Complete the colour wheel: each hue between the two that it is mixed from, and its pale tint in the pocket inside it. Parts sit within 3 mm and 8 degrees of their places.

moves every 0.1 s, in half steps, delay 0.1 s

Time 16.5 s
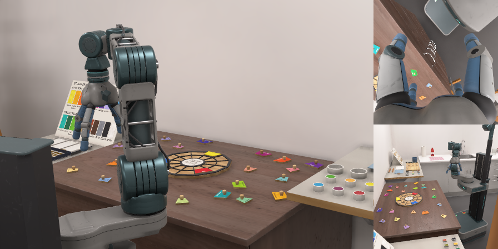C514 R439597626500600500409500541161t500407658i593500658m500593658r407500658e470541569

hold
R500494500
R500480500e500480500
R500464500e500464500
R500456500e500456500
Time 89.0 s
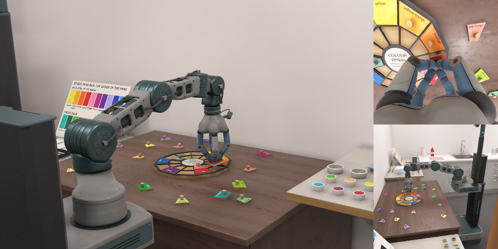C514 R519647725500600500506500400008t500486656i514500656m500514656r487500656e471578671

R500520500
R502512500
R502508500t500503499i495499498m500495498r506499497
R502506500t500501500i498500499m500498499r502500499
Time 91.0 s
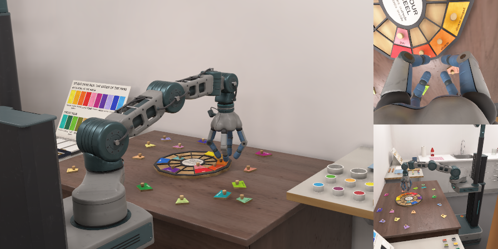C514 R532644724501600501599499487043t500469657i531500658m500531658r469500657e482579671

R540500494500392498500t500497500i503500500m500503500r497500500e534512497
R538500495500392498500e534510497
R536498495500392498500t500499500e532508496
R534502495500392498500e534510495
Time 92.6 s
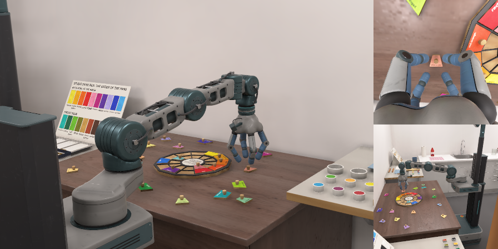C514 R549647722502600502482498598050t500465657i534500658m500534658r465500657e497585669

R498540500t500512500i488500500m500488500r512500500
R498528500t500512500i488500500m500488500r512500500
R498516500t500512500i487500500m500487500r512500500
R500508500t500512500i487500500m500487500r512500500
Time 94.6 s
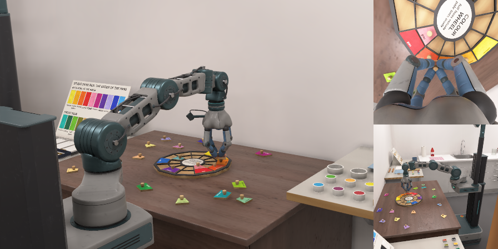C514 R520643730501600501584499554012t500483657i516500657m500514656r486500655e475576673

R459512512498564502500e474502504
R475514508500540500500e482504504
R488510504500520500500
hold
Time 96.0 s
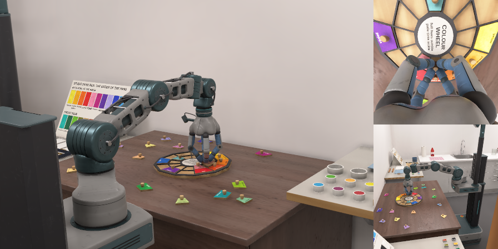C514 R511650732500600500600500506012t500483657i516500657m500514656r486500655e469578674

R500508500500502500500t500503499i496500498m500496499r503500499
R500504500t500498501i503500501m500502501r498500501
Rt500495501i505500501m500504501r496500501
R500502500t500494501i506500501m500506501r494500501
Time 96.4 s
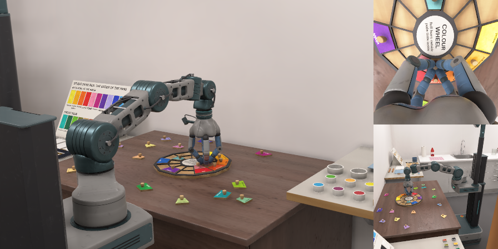C514 R511651732500600500600500505009t500485656i515500656m500513655r487500655e469578674

R500490500t500493500i508500500m500509501r492500501
R500474502t500495500i506500500m500511502r490500502
R509462505504506497500t500495501i506500501m500509502
R522460513509516495500
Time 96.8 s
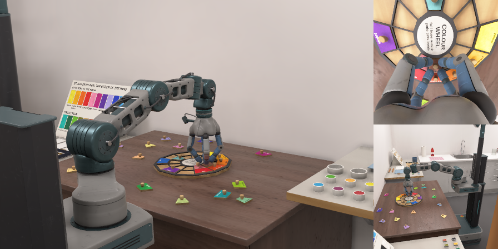C514 R511649732500600500600500505025t500477657i522500657m500521656r479500656e469578674

R540466523517530492500t500496501i504500501m500504501r496500501
R559474534527544488500i503500500
R577484544538558486500t500497500i504500500m500504500r496500501e514508484
R592492554549570487500e514520482
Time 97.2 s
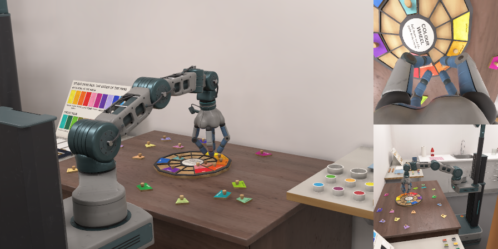C514 R519642737507599511599495484035t500472658i527500658m500527658r473500657e471576673

R603498560559576492500t500497499i504500500m500504500r496500500e524528486
R610502565568578496500e524536484
R610504565573576502500t500498500e529542490
R603504560574568508500e533548491
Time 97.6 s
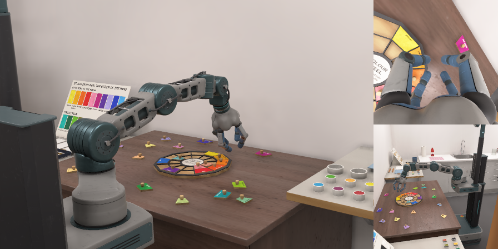C514 R540641750526588539577506436042t500469657i531500658m500531658r470500658e476581670

R592504554568554511500e535548493
R579508543558542510500e534550497
R557514534544530508500e529548504
R538522525531520506500e521542505
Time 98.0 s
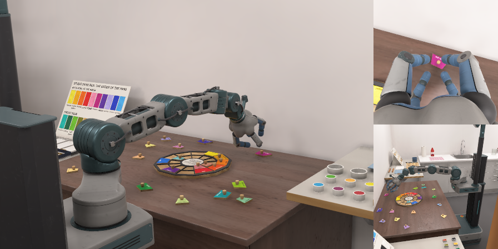C514 R560641762542567561544544422044t500468658i532500658m500531658r469500657e484591670

R520516515521510503500
R507512505
R500504502
hold
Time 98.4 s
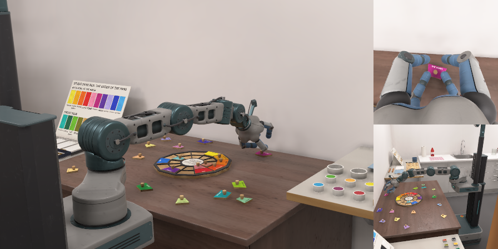C514 R566644765545559567535557426044t500468658i532500658m500531658r469500657e487596670

hold
R507518509t500501500i498500500m500499500r501500500
R512532516t500504498i494500498m500494498r506500498
R512534512t500505500i495500500m500495500r505500500
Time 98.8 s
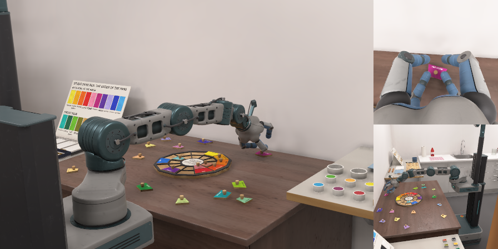C514 R566645766546559567535557426044t500469658i531500658m500531658r469500657e488597671

R505524505t500503499i496500499m500496499r504500499
R498516502t500502501i497500501m500497501r502500501
R498512500t500501499i497500499m500498499r502500499
R499508496t500504499i493500498m500493498r506500498
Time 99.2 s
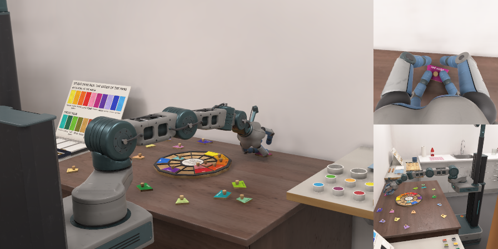C514 R567651768546559567535557426034t500473657i526500657m500526657r474500657e490601672

Rt500509500i491500500m500491500r509500500
R498502498t500509501i491500501m500491501r509500501
Rt500502501i502500501m500501501r500500501
Rt500497499i500500498m500499498r501500498
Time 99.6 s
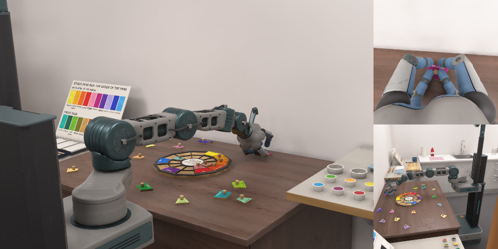C514 R567652768545559567535557426020t500481657i518500657m500519657r480500657e490601672

Rt500500497i495500495m500494494r506500495
R498492498t500503496i491500494m500490494r509500494
R495478493500502500500i493500496
R489462479500506500500t500504499i494500498m500490496r509500496
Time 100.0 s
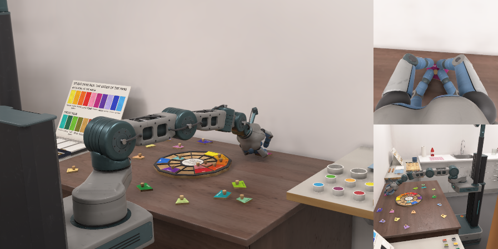C514 R567652767545559567535557426018t500481655i514500653m500518655r481500655e489601671

R485456462500512500500
R475462437500522500500i498500500e426468476
R468472414500530500500e410468466
R460484390498538500500e397468456
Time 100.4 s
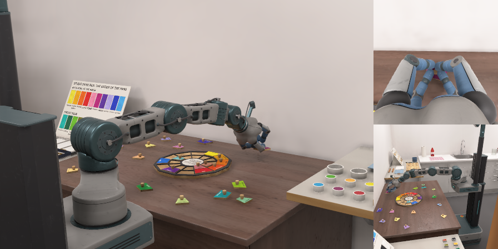C514 R564644760551558563529558424014t500485654i509500651m500518655r481500655e480594668

R458490377498544500500e398466452
R454500373498544500500e404468451
R455508379498544500500e415476453
R463514396498538500500
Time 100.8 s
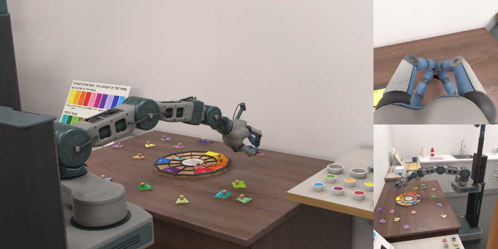C514 R555642735566558547507558419014t500485654i509500652m500518655r481500655e459588658

R472522417498532500500
R482536442498522500500
R489544465498514500500
R496540482498508500500
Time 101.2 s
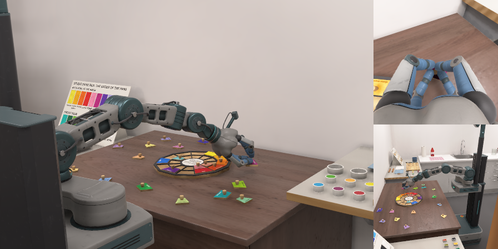C514 R549646717575558532489558419014t500485654i509500652m500518655r481500655e450586652

R497526496
R496518501
R498510500
hold
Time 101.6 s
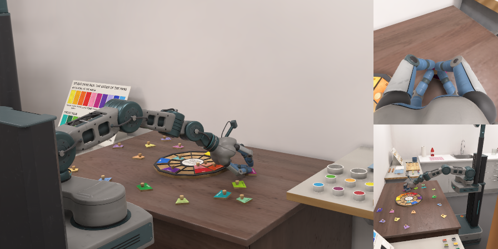C514 R548652715576559529486557419014t500485654i509500652m500518655r481500655e449588652

Rr509500496
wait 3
R502500500t500499501i501500501m500492497r507500497
Rt500495502i507500503m500499499r502500499
Rt500491503i514500505m500506501r495500501
Rt500491503i515500505m500508502r493500502
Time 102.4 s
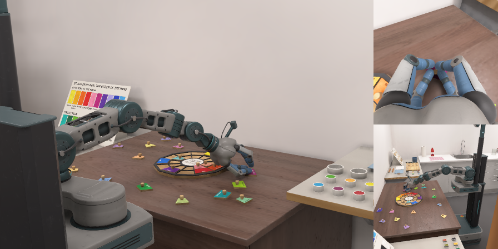C514 R548653715576559529486557419018t500482655i513500653m500519656r481500655e449589653

Rm500508502r493500502
R500500500m500508503r493500503
R500498500m500508502r493500502
R502494500r493500502
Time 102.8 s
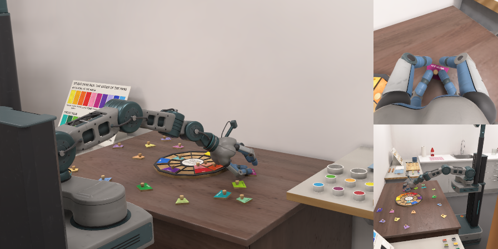C514 R549652715576558529486558419030t500475658i525500657m500523657r477500657e449588653

R502484498m500507502r494500502
R500470498498500500500t500498500i502500500m500506502r494500502
R500458500490494499500m500501500r499500500e498482498
R500458502476484501500t500498500i503500500m500499499
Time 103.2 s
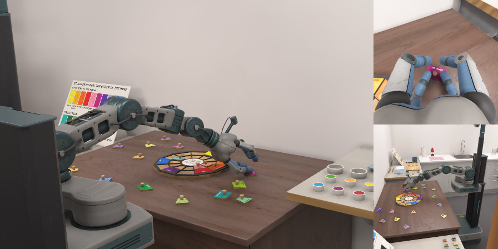C514 R549648715576559528486556418038t500474658i526500657m500531659r470500659e449586652

R500466502462472501500m500498499r502500499
R500474502448460503500t500498500i503500500m500500499r500500499
R500482502438446505500t500498500i502500500
R502488500430436508500t500497500i502500500m500502500r498500500
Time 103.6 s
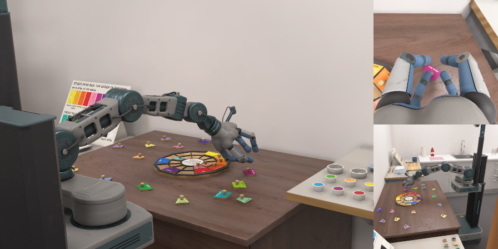C514 R548641715569568525507529404039t500471658i529500657m500529657r471500658e450580653

R504494499428426508500
R502496502429418510500t500498500i502500500m500502500r498500500
R502498500433412513500r498500500e551490521
R504498499437408515500t500498500i503500500m500502500r497500500
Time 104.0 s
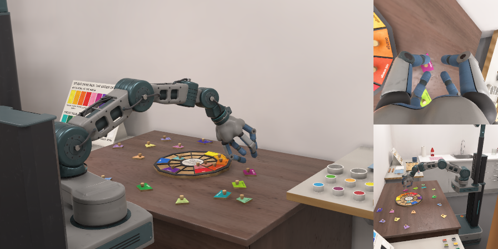C514 R548641715552583519557483420044t500469658i531500658m500531657r469500658e458574657

R504498499444404516500i502500500m500502500r498500500
R504498501448402519500t500497500i503500500m500503500r498500500
R504500499454400521500t500498500
R504500501461400522500r499500500
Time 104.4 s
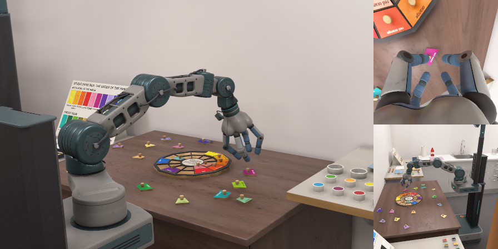C514 R548640715530595511595472486049t500466658i534500658m500534657r466500658e471572662

R504500501469402525500
R504502501475410524500e572516512
R504510499483424521500
R500518502488440518500
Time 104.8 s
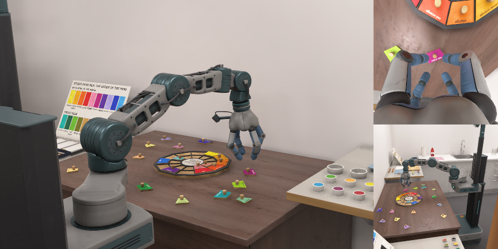C514 R548641714509600503584490553050t500465658i535500658m500535657r466500658e485572666

R502526500494458515500
R502530500497472510500
R500522500
hold
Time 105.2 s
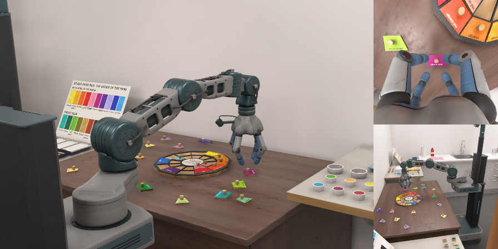C514 R548646714500600500566500575050t500465658i535500658m500535657r466500658e494577666

R500500500500500500500
hold
hold
R500500500
R500512500
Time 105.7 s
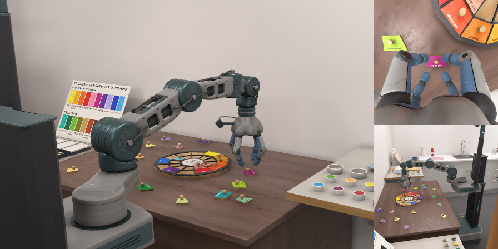C514 R548646714500600500566500575050t500465658i535500658m500535657r466500658e495577666

R500530500
R498538502t500512500i488500500m500488500r512500500
R500532502r513500500
R500520502t500513500i487500500m500488500r513500500
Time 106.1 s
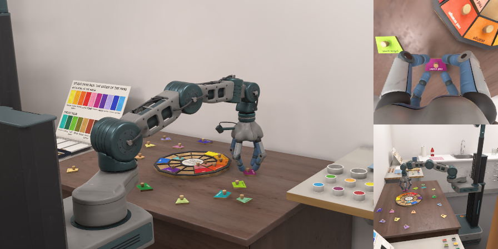C514 R548652715500600500566500575040t500471658i530500658m500530658r471500658e495579666

R500510500t500513500i487500500m500487500r513500500
R500504500t500511500i488500500m500488500r511500500
R500504500t500504498i494500498m500495498r506500498
Rt500507496i489500494m500489494r512500494
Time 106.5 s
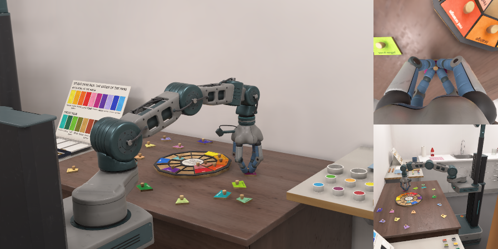C514 R548654715500600500566500575011t500486658i515500658m500515658r485500658e495580667

R500502500t500511494i485500491m500485491r516500491
R500494500i485500493m500485493
R500482500t500506498i491500496m500491496r510500496
R492468501500508500500i491500496
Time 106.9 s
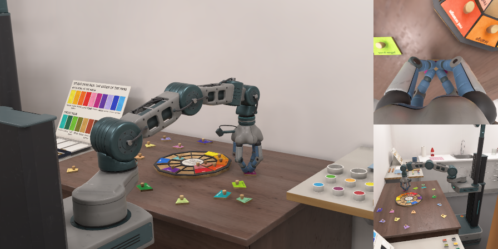C514 R548654715500600500566500575007t500488656i513500657m500514656r487500657e495580667

R478456501500524500500e478484501
R458458502500546500500e460474500
R438466503500566500500t500507497i490500495m500490495r511500494e441464496
R417480502500580500500t500508496i488500494m500488494r513500493e427462498
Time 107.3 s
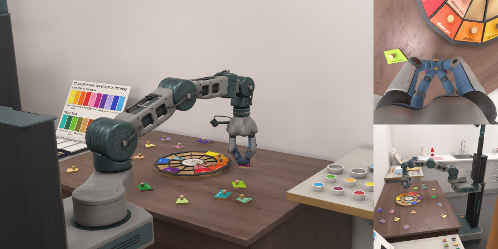C514 R542646715500600500581500558008t500487657i514500657m500514657r487500657e490576666

R404490504500588500500t500509495i487500493m500487493r514500492e415468496
R393496503498592500500i486500493m500486493r515500492
R387498504498594500500
R387498504500596500500
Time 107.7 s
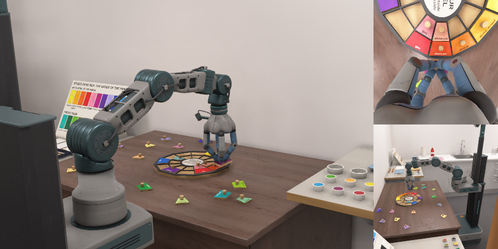C514 R521644716500600500600500498007t500488657i513500657m500514657r487500657e473569665

R393498503500596500500
R407500501500590502500
R424504503500582502500e448492489
R444508502498568500500
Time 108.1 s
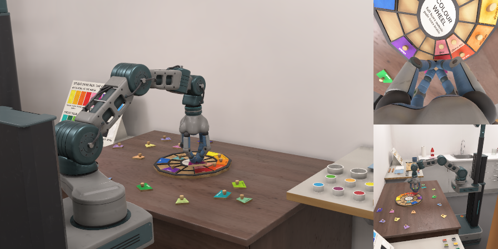C514 R500644716500600501577500437007t500488657i513500657m500514657r487500657e457563662

R460512502498548500500
R478512501500526500500
R492508499500510502500
Rt500507496i488500493m500488494r513500493
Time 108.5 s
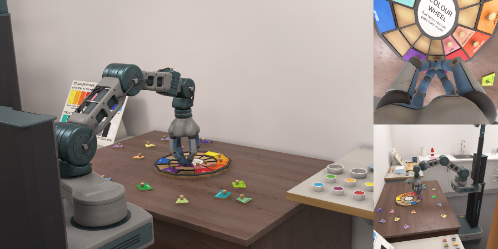C514 R493646717500600500555500417007t500488657i513500657m500514657r487500657e450562661

R502500500500500500500t500506497i490500495m500491495r510500494
hold
hold
R502510502r511500495
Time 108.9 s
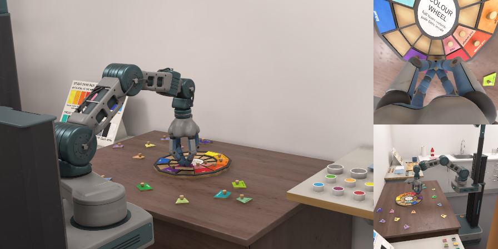C514 R493646717500600500555500416008t500488657i513500657m500514657r487500657e450562661

R503520504
R502522502
R502518502
R502514500
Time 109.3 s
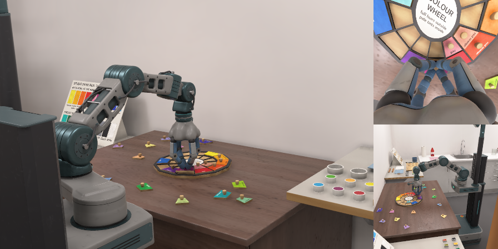C514 R493650717500600500555500416008t500487657i513500657m500514657r487500657e451564662

R500510500t500504498i493500496m500493497r508500496
R500506502t500501499i498500499m500498499r503500499
Rt500499500i501500500m500501500r499500500
Rt500497500i503500500m500503500r497500500
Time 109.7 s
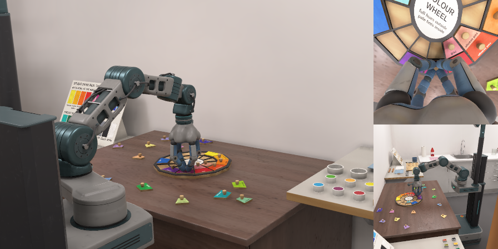C514 R493651717500600500555500416009t500487657i514500657m500515657r487500657e452565663

R500496502t500495500i505500500m500505500r495500500
R500482500t500489500i510500500m500511500r488500500
R500468500500498500500t500494500i506500500m500507500r492500500
R504468501500482500500t500493500i506500500m500505500r492500500
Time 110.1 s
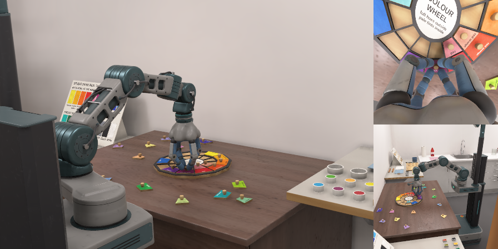C514 R493649717500600500555500416025t500479657i521500657m500522657r479500657e451564662

R509476505500460500500t500496500i505500500m500503500
R516486510500436500500e509506505
R520490515500420500500t500497500i504500500m500503500r497500500
R523496519500406500500i502500500r498500500
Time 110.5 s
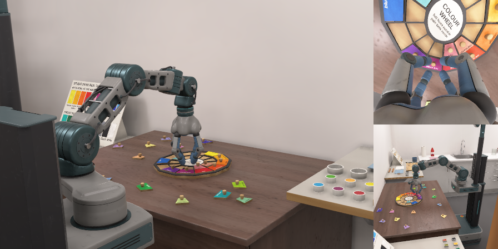C514 R495645719500600500580500440034t500474657i526500657m500526657r474500657e452563663

R527498522500398500500t500497500i502500500m500503500r497500500
R530500524500394500500
R532500524500394500500t500498500i503500500m500503500r498500500e531518520
R532500526500396500500i502500500e531520520
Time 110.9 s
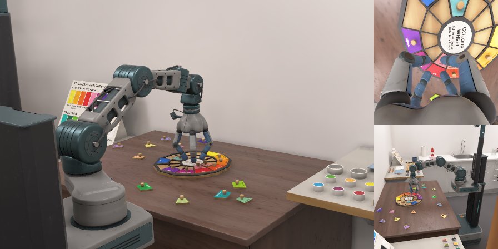C514 R501644724500600500600500509040t500471657i529500657m500529657r471500658e458565666

R532498526500396500500r499500500e533522522
R530496524500394500500
R527496522500396500500
R523496519500404500500
